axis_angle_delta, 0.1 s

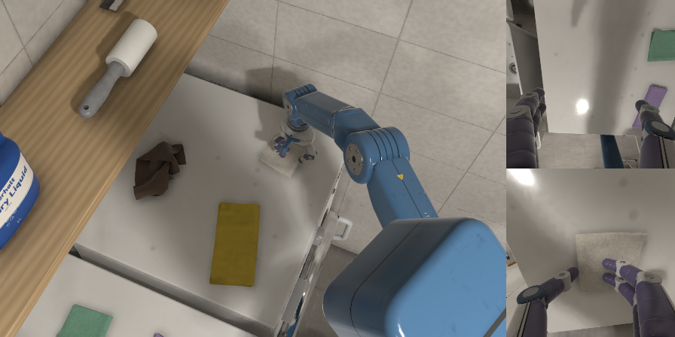R 506 -654 31, 0 0 -100, 99 -12 0, 32, tips 0 -25 145, 12 25 146, -12 24 146. L 659 225 229, 0 0 -100, 0 -100 0, 126, tips 0 75 145, 12 -74 147, -12 -74 147. Camera 317 136 1320, 18 -47 -86, -92 -39 2

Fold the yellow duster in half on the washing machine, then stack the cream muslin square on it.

right position: 0.0 0.0 -0.2; rotation: -0.93 -0.23 -0.30 0.1; gripper: 3.3; thumb: 0.0 0.0 0.0; index: 0.0 0.0 0.0; middle: 0.0 0.0 0.0
left position: 0.0 0.0 0.0; rotation: 0.13 -0.99 -0.04 0.1
